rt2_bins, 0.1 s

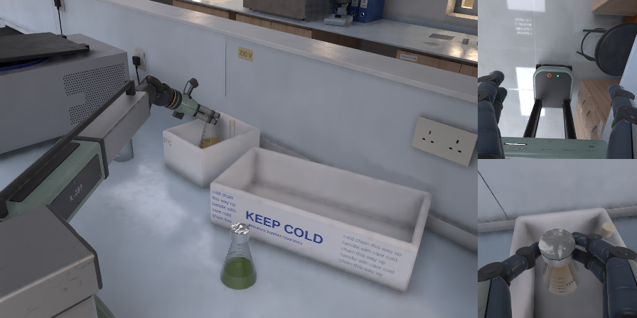R 445 -922 170, -6 -84 -53, -100 8 0, 32, tips 0 -26 145, 12 24 146, -12 24 146. L 558 -25 304, 1 0 -100, 0 -100 0, 126, tips 0 75 145, 12 -74 147, -12 -74 147. Camera -532 -91 718, 62 -62 -48, -69 -72 2

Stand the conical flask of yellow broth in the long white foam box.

0 128 128 138 128 128 128 219 128 128 128 128 128 128 128 128 128 128 128 128 128 128 128 0 128 128 128 128 128 128 128 128 128
